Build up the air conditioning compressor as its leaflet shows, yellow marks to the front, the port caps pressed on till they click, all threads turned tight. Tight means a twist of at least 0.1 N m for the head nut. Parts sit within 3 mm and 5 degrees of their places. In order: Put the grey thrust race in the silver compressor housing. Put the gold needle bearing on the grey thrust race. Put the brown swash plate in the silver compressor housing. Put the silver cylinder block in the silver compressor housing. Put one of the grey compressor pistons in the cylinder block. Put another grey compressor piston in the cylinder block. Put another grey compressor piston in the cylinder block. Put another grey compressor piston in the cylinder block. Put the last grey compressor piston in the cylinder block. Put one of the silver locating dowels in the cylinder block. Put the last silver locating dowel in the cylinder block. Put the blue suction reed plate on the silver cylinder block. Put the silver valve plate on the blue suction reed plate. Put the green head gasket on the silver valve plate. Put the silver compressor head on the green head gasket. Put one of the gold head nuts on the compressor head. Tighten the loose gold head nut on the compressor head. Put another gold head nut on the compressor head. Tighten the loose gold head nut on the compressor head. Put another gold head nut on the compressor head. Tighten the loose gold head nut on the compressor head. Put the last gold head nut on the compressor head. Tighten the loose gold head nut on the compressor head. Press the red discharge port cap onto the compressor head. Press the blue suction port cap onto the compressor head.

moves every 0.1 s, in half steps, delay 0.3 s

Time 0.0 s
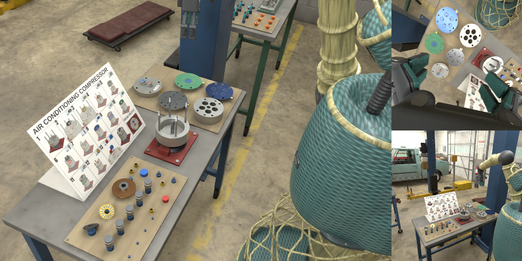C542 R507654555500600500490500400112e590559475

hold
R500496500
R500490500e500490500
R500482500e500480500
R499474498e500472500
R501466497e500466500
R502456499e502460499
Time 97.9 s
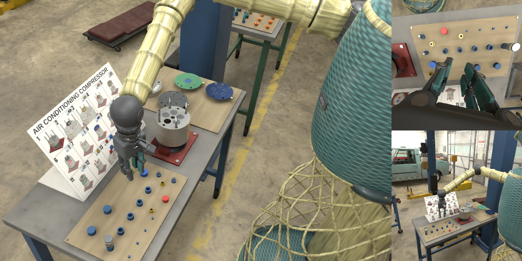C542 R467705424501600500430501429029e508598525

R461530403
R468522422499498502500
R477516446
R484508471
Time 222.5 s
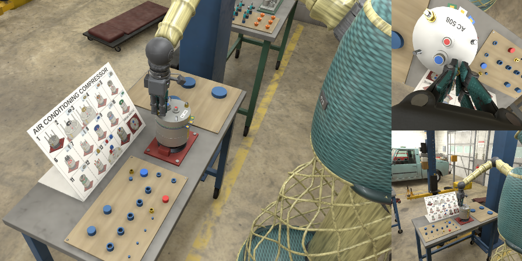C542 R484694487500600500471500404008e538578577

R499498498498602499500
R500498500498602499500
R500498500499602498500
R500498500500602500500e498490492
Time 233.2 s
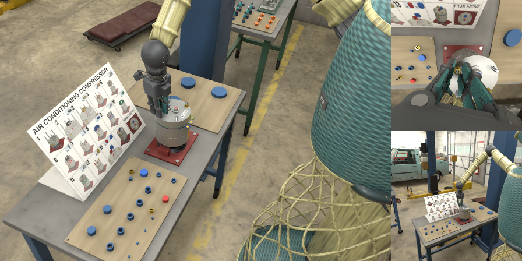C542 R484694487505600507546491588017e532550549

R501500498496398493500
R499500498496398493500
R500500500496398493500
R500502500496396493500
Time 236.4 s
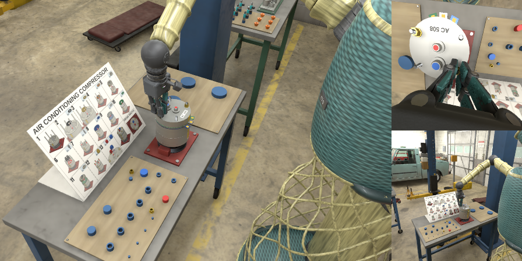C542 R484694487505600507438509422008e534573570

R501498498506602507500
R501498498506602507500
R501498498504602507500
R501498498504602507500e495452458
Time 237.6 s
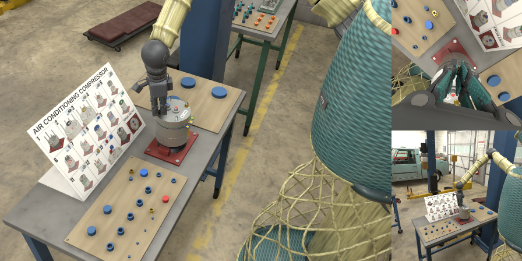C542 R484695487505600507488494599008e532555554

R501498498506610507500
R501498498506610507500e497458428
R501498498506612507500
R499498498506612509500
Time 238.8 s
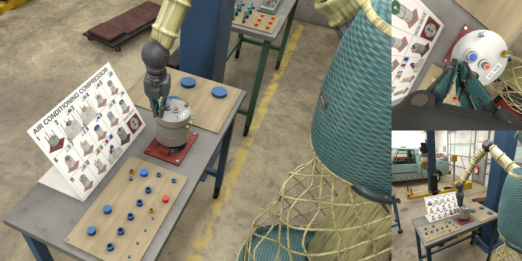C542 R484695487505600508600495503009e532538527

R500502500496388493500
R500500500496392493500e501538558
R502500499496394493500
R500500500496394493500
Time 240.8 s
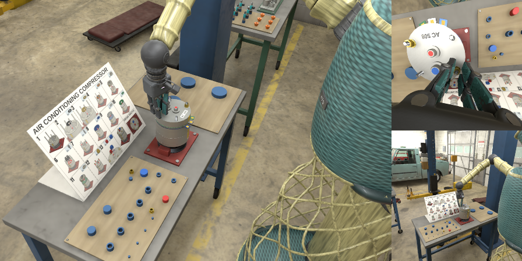C542 R484695487505600507435508425017e534570568

R500500500496398495500
R499500498496410495500
R499500498499448496500
hold
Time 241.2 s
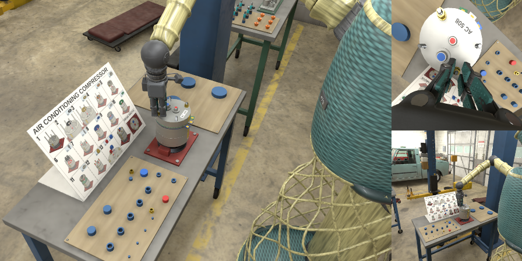C542 R484694487504600507516506402017e534575571

hold
hold
R502500499501544504483
R499500498504588505500
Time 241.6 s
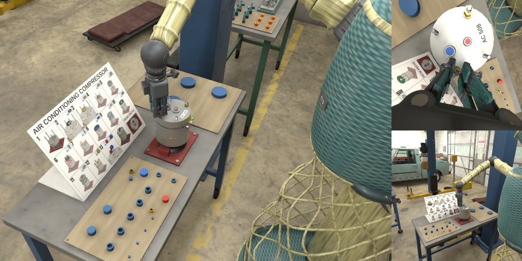C542 R484694487505600507539505408017e534575571

R499498498504602507500
R499498498504602507500
R499498498504602507500
R499498498504604507500
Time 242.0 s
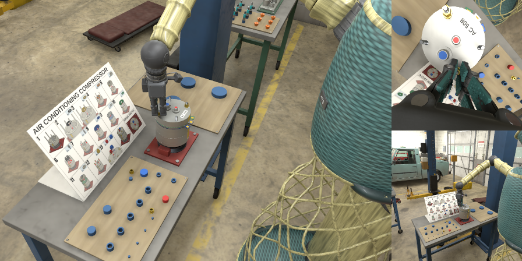C542 R484695487505600507496508400008e534574570

R499498498504602507500
R499498498504602507500
R499498498504602507500
R499498498506604507500
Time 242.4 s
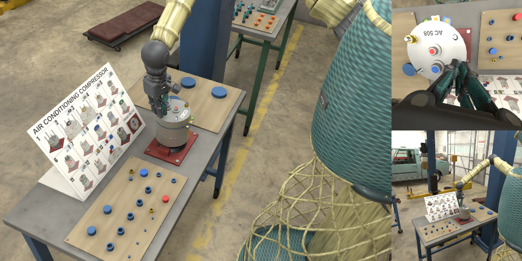C542 R484695487505600507426508433006e534570568

R499498498506604507500
R499498498506602507500
R499498498506600507500e496466470
R499498498506604507500
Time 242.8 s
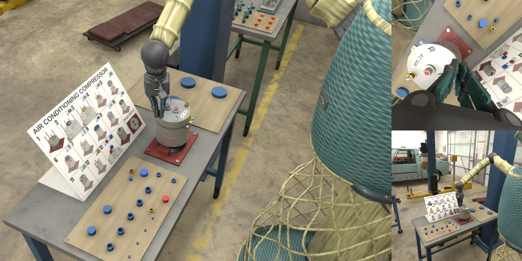C542 R484695487505600506400505505006e533566565

R499498498506604507500
R499496498506602507500
R499496498506602507500
R499496498506604507500
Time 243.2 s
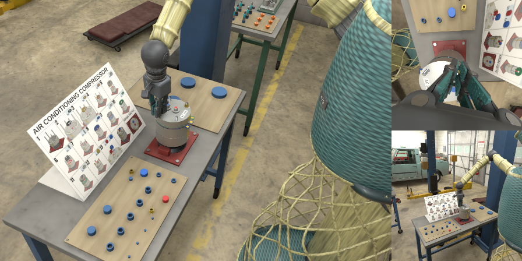C542 R484695487505600506433499574006e533560560

R499496498506606507500
R499496498506606507500
R499496498506606507500
R499496498506608509500e499456436
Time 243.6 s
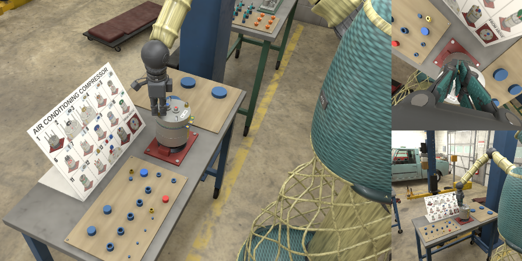C542 R484695487505600506506493600006e532554553

R499496498506610509500
R499496496506612509500
R499496498506612507500e498456418
R499496498506598507500
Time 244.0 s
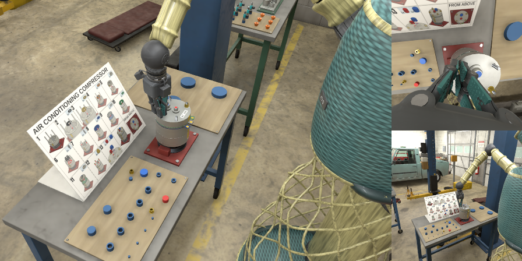C542 R484695487505600506578492562006e532546543

R499496498505554505500
hold
R499496498
hold
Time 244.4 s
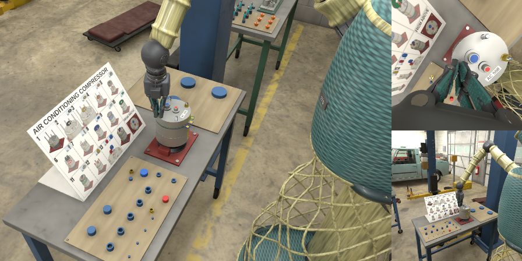C542 R484695487505600506599496489006e532537527

R499496498502484499511
R499496498499442496500
R501498498498404494500
R501502502496388493500
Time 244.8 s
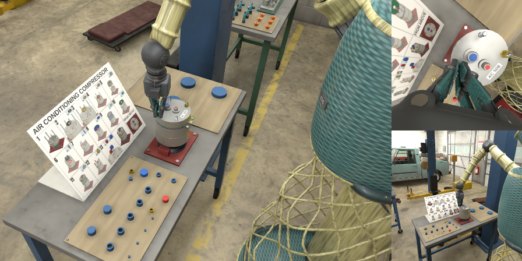C542 R484695487505600507600496493011e532537527

R501502502496386493500
R500500500496390493500
R501500498496392493500
R501500498496392493500
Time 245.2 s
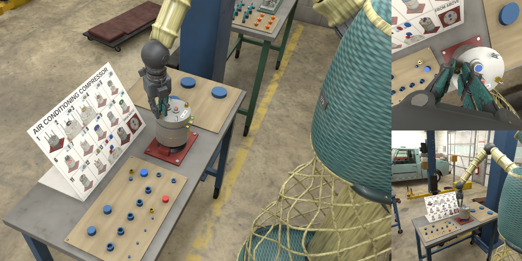C542 R484695487505600507581492558017e532543538

R502502499496394493500e502532537
R500500500496396493500
R499500498496396493500
R499500498496398493500
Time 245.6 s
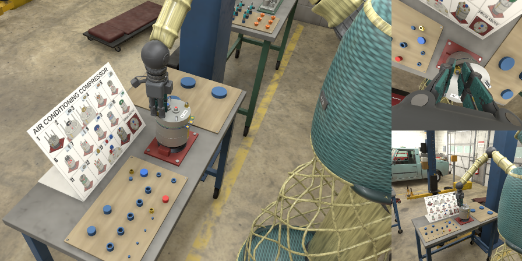C542 R484695487505600507511492599017e532552551

R500500500496400493500
R500500500496398493500
R502500499496396493500e503538534
R501500498496398493500
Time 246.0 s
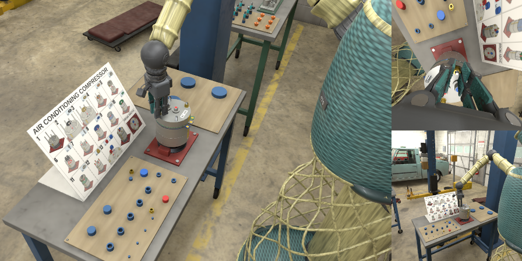C542 R484695487505600508437497578017e532559558

R500500500494398493500
R499500498494398493500
R499500498496396495500
R499500498496396495500
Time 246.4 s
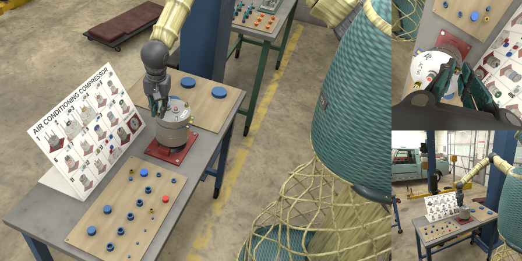C542 R484695487505600507400505500017e533568566

R502500499496398493500
R500500500496398493500
R500500500496398493500
R500500500496398495500
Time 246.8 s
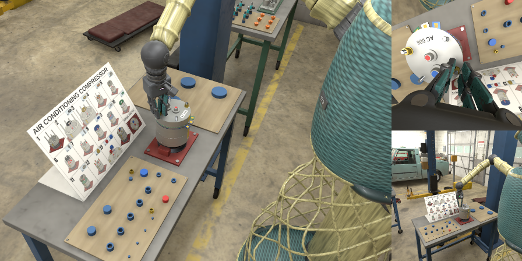C542 R484695487505600507430508429017e534572569

R499498498496400495500
R501498498496400493500
R502500499496418495500
R500502500499456498500
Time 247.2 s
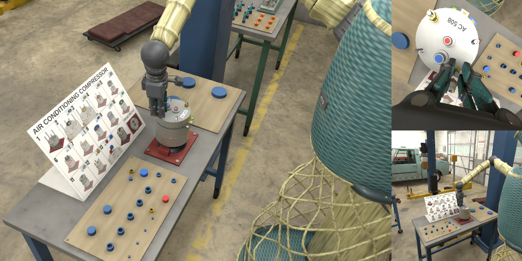C542 R484695487504600507492507401017e534574571

R500500500500488500500
hold
hold
R499500498502544501483
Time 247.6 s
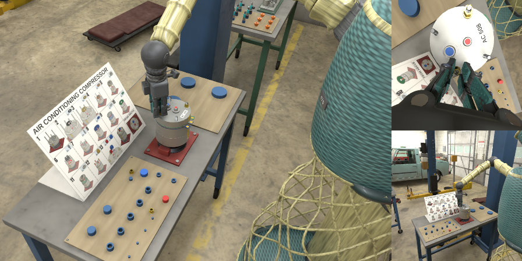C542 R484695487504600507539505408017e534576572

R500500500504586505500
R502500499504600507500
R499498498504602507500
R499498498504602507500
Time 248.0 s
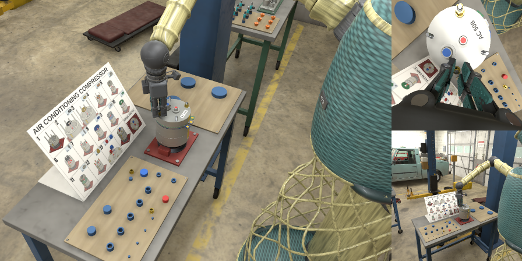C542 R484695487505600507517506402012e534576571

R499498498504602507500
R499498498504602507500
R499498498506602507500
R501498498506600507500e495458466
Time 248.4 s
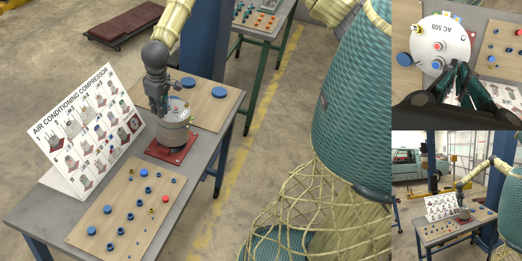C542 R484695487505600507443508418008e534573569

R501498498504600507500e492420432
R499498498504602507500e494422431
R499496498506602507500
R499496498506604507500
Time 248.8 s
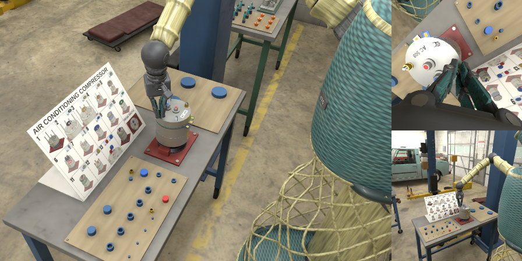C542 R484695487505600507402506482008e533567565

R499496498504606507500e497464457
R499496498504606507500
R499496498506608507500
R499496498506608507500e499458442
